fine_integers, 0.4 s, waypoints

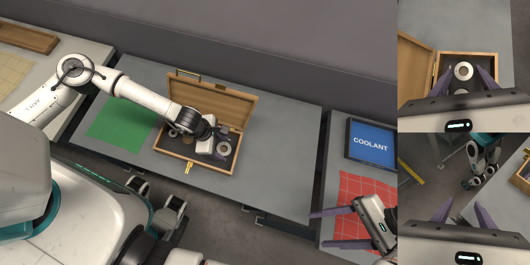R 287 -606 108, -38 42 -82, 74 67 0, 67. L 416 -251 37, 15 -45 -88, -95 -31 0, 74. Base. Camera 197 -262 725, 32 17 -93, 43 -90 -1
28735,-60639,10759,-10457,-23466,-3211,6660,41577,-25118,3703,22678,-16458,5703,7421,0,0,0

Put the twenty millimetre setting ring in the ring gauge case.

28765,-60614,10754,-10457,-23467,-3211,6660,41416,-23533,9562,22653,-16603,5646,7421,3,7,1
